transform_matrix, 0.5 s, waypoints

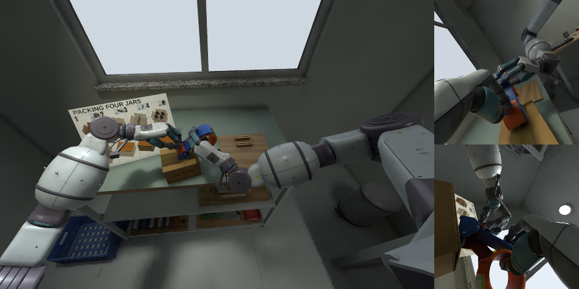R 652 -62 1056, 99 10 -3, -4 70 71, 21, tips 20 36 153, 33 78 154, 9 76 154. L 649 35 1016, 4 -51 -86, -8 86 -51, 0, tips 20 -55 151, 29 -65 154, 7 -62 152. Base. Head -14 46. Camera 159 -19 1499, 68 -17 -72, -25 -97 0
right matrix: -0.092 -0.045 0.995 0.652 0.710 0.698 0.097 -0.062 -0.699 0.715 -0.032 1.056; gripper: 0.021; thumb: 0.020 0.036 0.153; index: 0.033 0.078 0.154; middle: 0.009 0.076 0.154
left matrix: -0.996 -0.079 0.041 0.649 -0.089 0.857 -0.508 0.035 0.006 -0.510 -0.860 1.016; gripper: 0.000; thumb: 0.020 -0.055 0.151; index: 0.029 -0.065 0.154; middle: 0.007 -0.062 0.152
base: 0.000 0.000 0.000
head: -0.251 0.800

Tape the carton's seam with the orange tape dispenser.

right matrix: -0.092 -0.043 0.995 0.659 0.710 0.698 0.095 -0.123 -0.698 0.715 -0.034 1.056; gripper: 0.005; thumb: 0.021 0.042 0.152; index: 0.033 0.076 0.154; middle: 0.009 0.075 0.155
left matrix: -0.996 -0.080 0.046 0.655 -0.093 0.861 -0.501 -0.030 0.000 -0.503 -0.864 1.007; thumb: 0.026 -0.084 0.136; index: 0.029 -0.043 0.144; middle: 0.007 -0.055 0.148
head: -0.251 0.798
